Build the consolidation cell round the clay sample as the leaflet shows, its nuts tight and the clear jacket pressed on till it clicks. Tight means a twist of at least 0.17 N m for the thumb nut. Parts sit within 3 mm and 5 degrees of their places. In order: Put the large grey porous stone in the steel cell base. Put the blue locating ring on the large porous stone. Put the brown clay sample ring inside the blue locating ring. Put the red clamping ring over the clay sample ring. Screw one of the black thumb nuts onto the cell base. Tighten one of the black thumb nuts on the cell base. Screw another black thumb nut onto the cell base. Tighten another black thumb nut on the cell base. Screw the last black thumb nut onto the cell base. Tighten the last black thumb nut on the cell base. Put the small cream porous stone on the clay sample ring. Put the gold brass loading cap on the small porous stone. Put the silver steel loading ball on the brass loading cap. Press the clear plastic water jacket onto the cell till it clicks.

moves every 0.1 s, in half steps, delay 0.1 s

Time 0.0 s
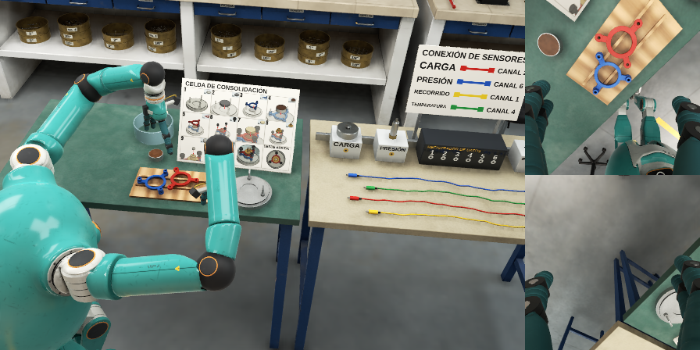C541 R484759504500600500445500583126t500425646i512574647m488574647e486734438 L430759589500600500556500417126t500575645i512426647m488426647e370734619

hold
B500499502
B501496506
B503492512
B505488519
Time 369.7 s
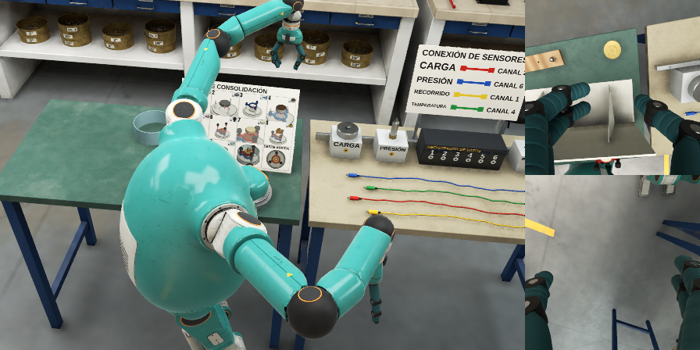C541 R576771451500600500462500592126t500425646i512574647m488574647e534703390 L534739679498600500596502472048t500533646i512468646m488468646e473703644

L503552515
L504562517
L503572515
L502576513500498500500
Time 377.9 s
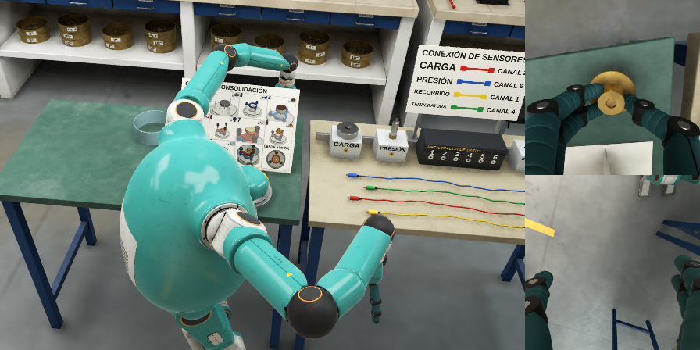C541 R576771451500600500462500592126t500425646i512574647m488574647e534703390 L535800686498600500596502473018t500519645i512482646m488484646e478716645

L500472500
L500464500
L501452497
L501444497
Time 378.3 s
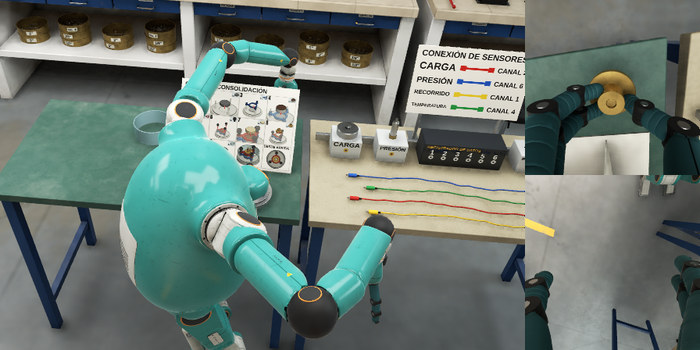C541 R576771451500600500462500592126t500425646i512574647m488574647e534703390 L535793686498600500596502473018t500519645i512482646m488484646e477714645

L499432496e494466495
L499426496
L498420494
L497424492
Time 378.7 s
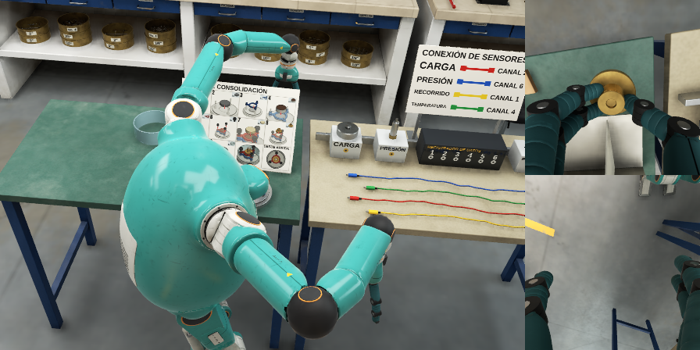C541 R576771451500600500462500592126t500425646i512574647m488574647e534703390 L535778685499600501596501473018t500519645i512483646m488485646e475707644

L497420492
L497420492m500513495
L498420489
L499420488
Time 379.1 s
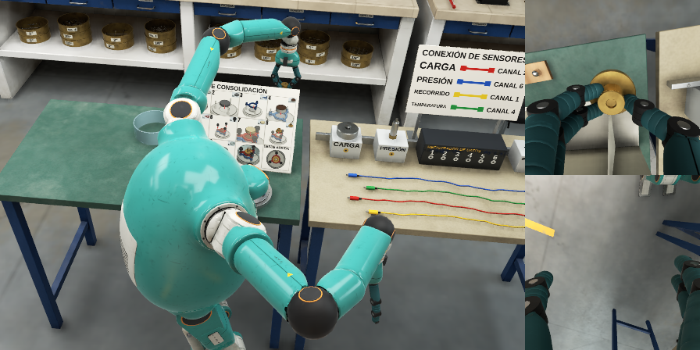C541 R576771451500600500462500592126t500425646i512574647m488574647e534703390 L534761683499600500596501473018t500519645i512483646m488485646e472701643

L500422486
L499426481
L500428471
L499428464e494466487
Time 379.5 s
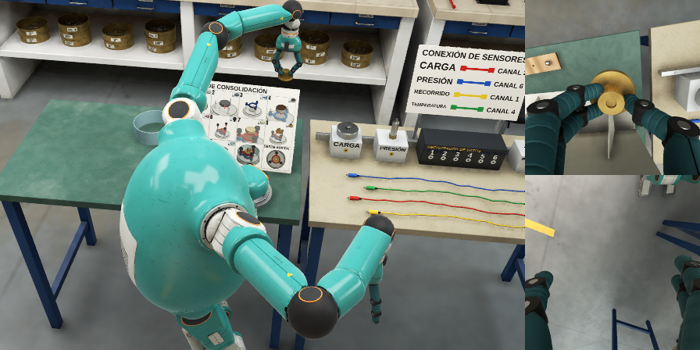C541 R576771451500600500462500592126t500425646i512574647m488574647e534703390 L534745680499600500596501473018t500519645i512483646m488485646e471695641

L502432457
L506438449
L508450441
L509466433
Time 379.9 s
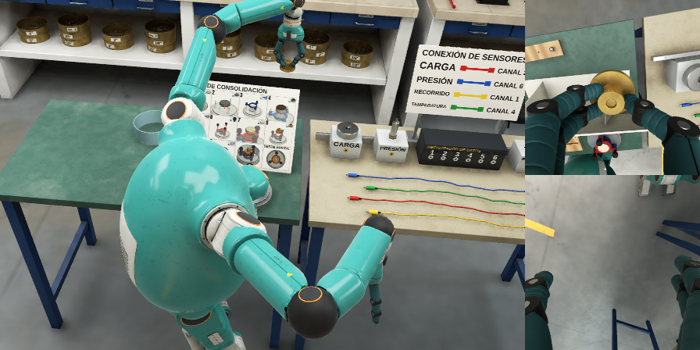C541 R576771451500600500462500592126t500425646i512574647m488574647e534703390 L535731669499600501596502473018t500519645i512483646m488485646e469688638

L512478429
L514484425
L514490422
L513494420e499482491
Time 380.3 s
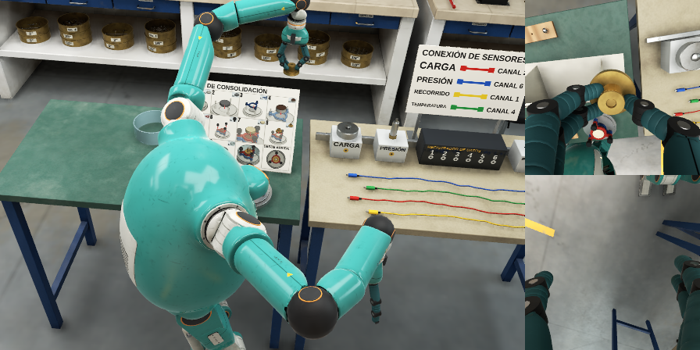C541 R576771451500600500462500592126t500425646i512574647m488574647e534703390 L537727654498600501596502473018t500519645i512483646m488485646e467685637

L510498420
L507502422
L505506423
L505514423
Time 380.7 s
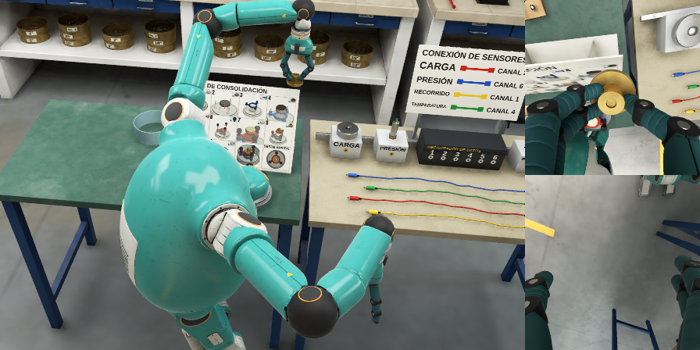C541 R576771451500600500462500592126t500425646i512574647m488574647e534703390 L539727636499600501596502473018t500519645i512483646m488485646e467682635

L505518433
L505518443
L502518457e505492494
L499516467
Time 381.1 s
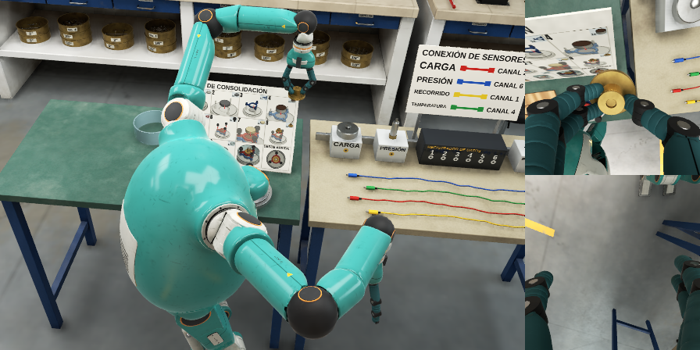C541 R576771451500600500462500592126t500425646i512574647m488574647e534703390 L540731622498600501596502473018t500519645i512483646m488485646e468681635

L500510476
L501508484
hold
Li500516494m500512496
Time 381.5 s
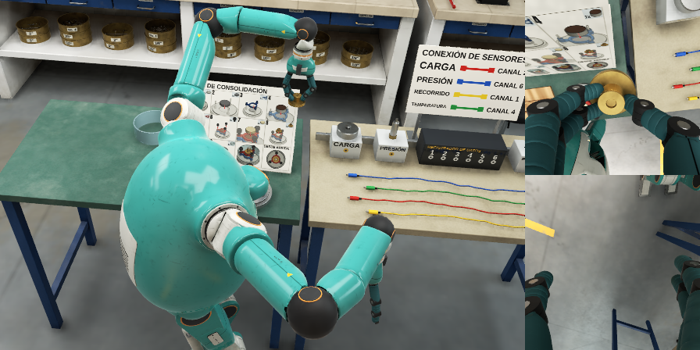C541 R576771451500600500462500592126t500425646i512574647m488574647e534703390 L540733618498600501596502473018t500519645i512483646m488485646e468681634

hold
hold
B496502501
B487507503
B474514505
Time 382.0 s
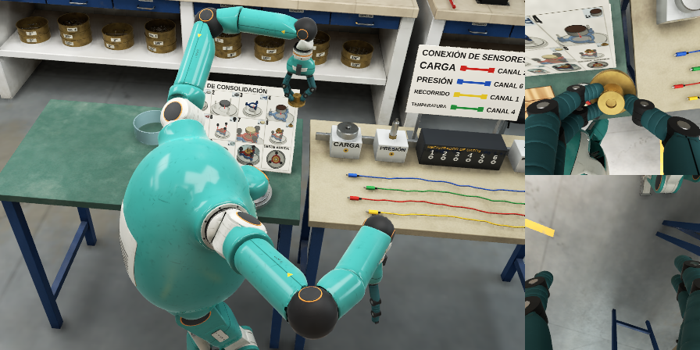C541 R575772452499600500461500592126t500425646i512574647m488574647e534703390 L540733618498600500596502473018t500519645i512483646m488484646e468681634

B461521507
B453525509
B450527510
B452526509
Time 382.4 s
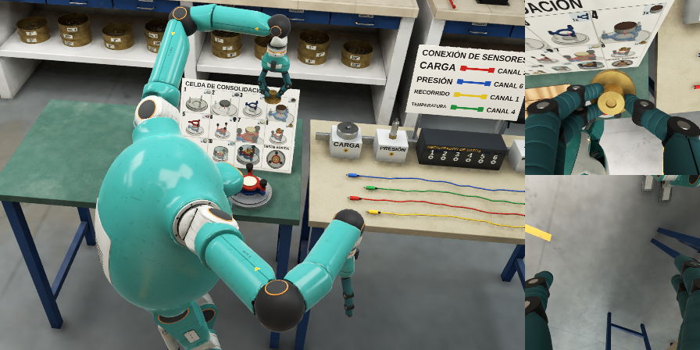C541 R556771456500600500459500591126t500425646i512574647m488574647e519703393 L517733622498600500597502476018t500519645i512483646m488484646e448680635

B459522507
B470516506
B483509504
hold
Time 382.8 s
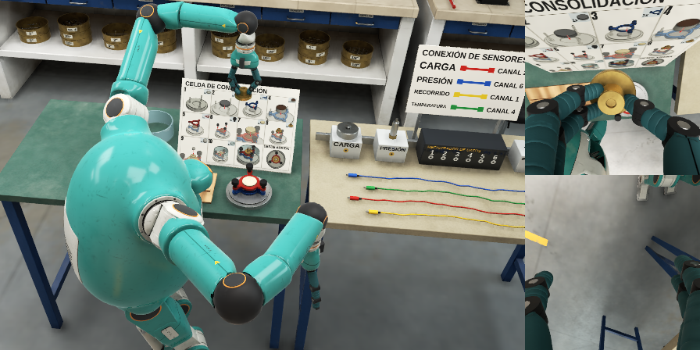C541 R538771460500600500457500590126t500425646i512574647m488574647e501703397 L495733624499600500597501478018t500519645i512483646m488484646e424681637

hold
hold
L499498498
hold
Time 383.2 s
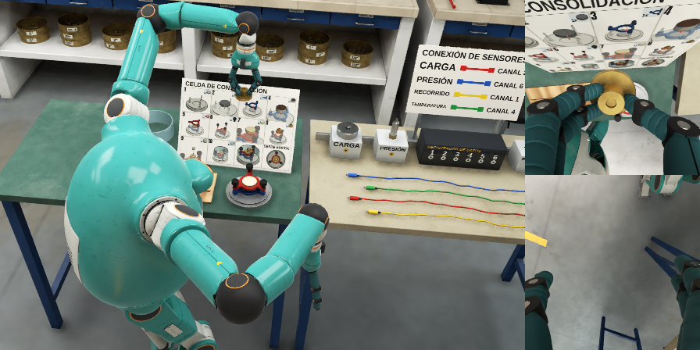C541 R540772460499600500457500590126t500425646i512574647m488574647e500703397 L496734624498600500597502478018t500519645i512483646m488484646e423681637

hold
hold
hold
hold
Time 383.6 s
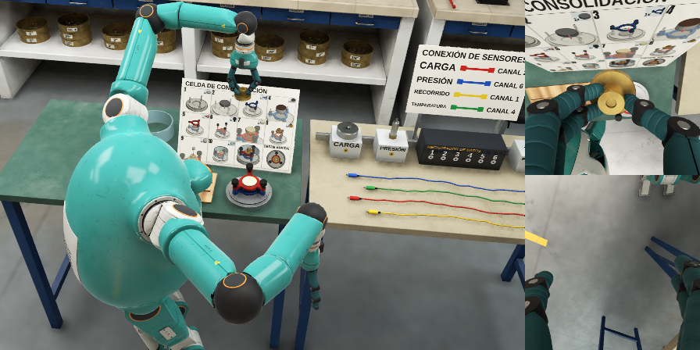C541 R539771460500600500457500590126t500425646i512574647m488574647e500703397 L496733624498600500597502478018t500519645i512483646m488484646e423681637

hold
L501500494
L504502488
L504504478
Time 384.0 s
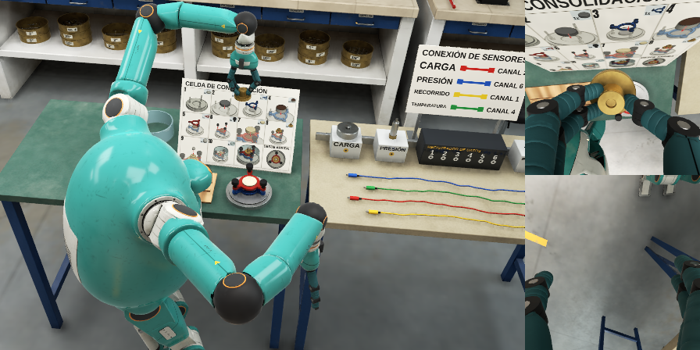C541 R539771460500600500457500590126t500425646i512574647m488574647e500703397 L496734623498600500597502478018t500519645i512483646m488484646e423680637

L506506469
L507512461
L510518454
L512524448500498500500
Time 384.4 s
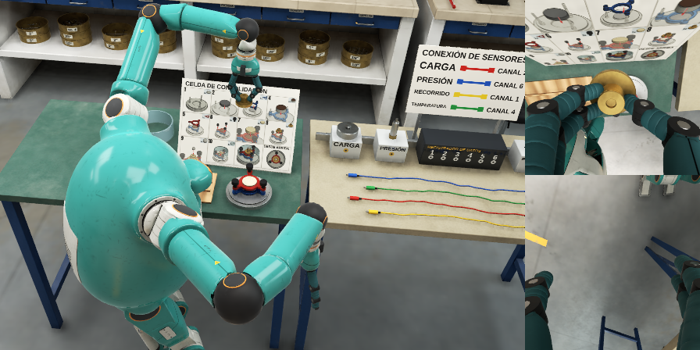C541 R539771460500600500457500590126t500425646i512574647m488574647e500703397 L497736616498600500597502478018t500519645i512483646m488484646e425680636

L514528442
L514532442500498500500
L512536443501498502500e535492483
L510540444499496503500
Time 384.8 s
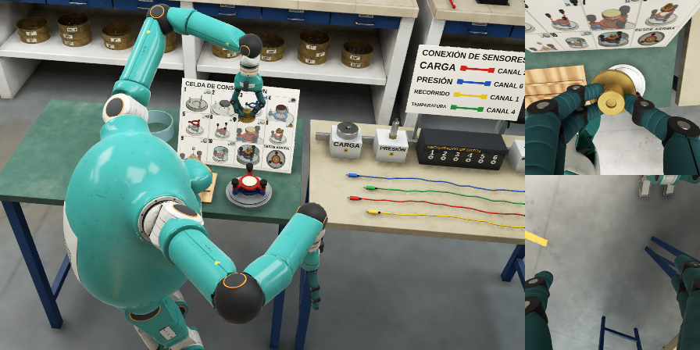C541 R539771460500600500457500590126t500425646i512574647m488574647e500703397 L500743604498600501598502479018t500519645i512483646m488484646e432679634

L509544445
L508546448500498500500
L506550452500496500500
L505554458e535504483
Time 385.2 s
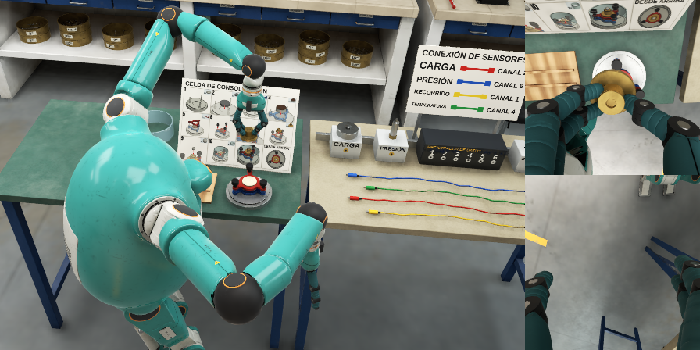C541 R539771460500600500457500590126t500425646i512574647m488574647e500703397 L502753592497600501598503482018t500519645i512483646m488484646e440679630

L506558462500498500500
L506558467500496500500
L505564472
L504564481
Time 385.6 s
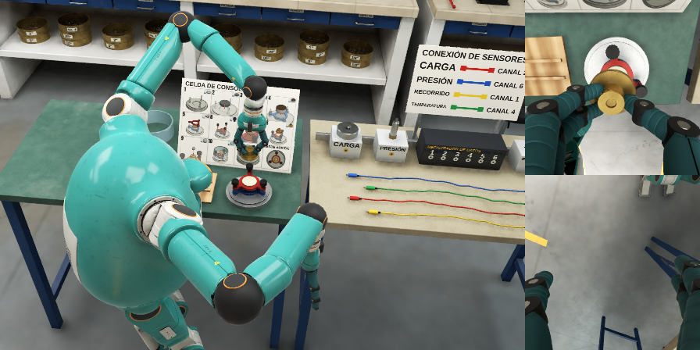C541 R539771460499600500457500590126t500425646i512574647m488574647e500703397 L503766584496600501599504484018t500519645i512483646m488484646e449681627

L502564489
L501558494e527520493
L499550496500500500500
L499540498
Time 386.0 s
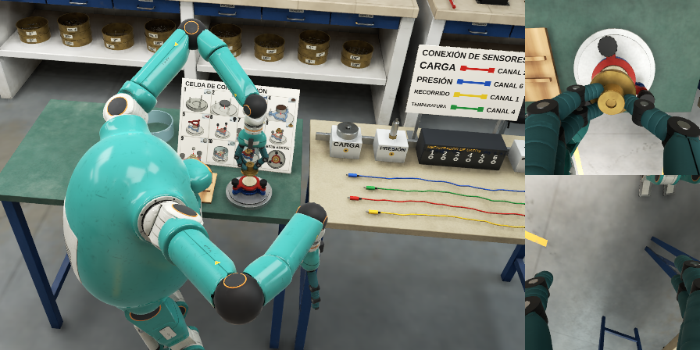C541 R539771460500600500457500590126t500425646i512574647m488574647e500703397 L504780582496600501599504484018t500519645i512483646m488484646e456686625

L500530500
L500522500
L500516500
hold
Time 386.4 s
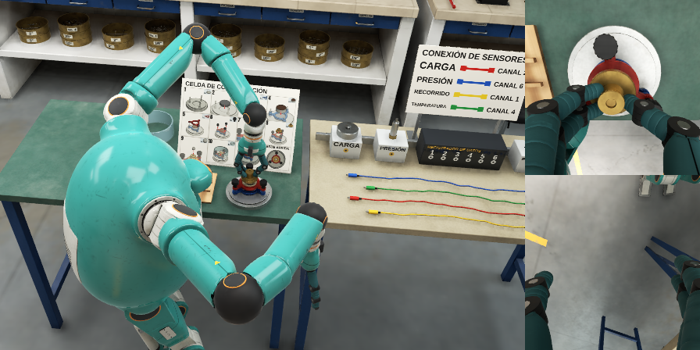C541 R539771460500600500457500590126t500425646i512574647m488574647e500703397 L504787582496600501599504484018t500519645i512483646m488484646e459689625

L500500500
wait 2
L500500500
L499502498
L499504498
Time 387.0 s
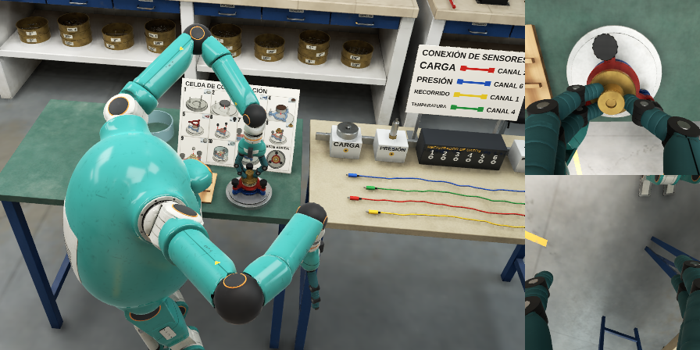C541 R539771460500600500457500590126t500425646i512574647m488574647e500703397 L504787582496600501599504484018t500519645i512483646m488484646e459690625

L499506498
L500506500
L500504500
L500502500i500517493m500511496
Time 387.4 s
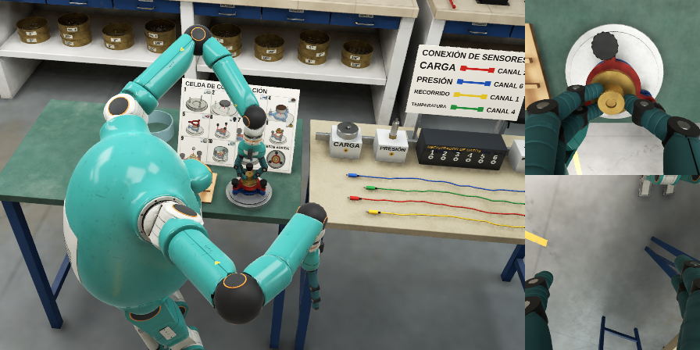C541 R539771460500600500457500590126t500425646i512574647m488574647e500703397 L503789581496600501599504484018t500519645i512483646m488484646e460691625

L501502502
hold
L500500500
L500502500
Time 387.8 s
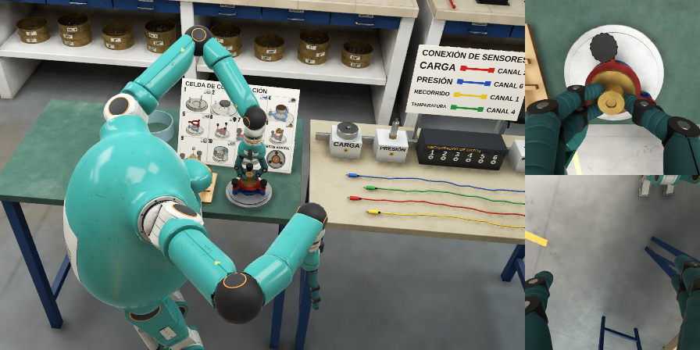C541 R539771460500600500457500590126t500425646i512574647m488574647e500703397 L504790582496600501599504484018t500519645i512483646m488484646e460691625

hold
L500502500
hold
L500498500
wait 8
L498500501t500491497i500509497m500506498
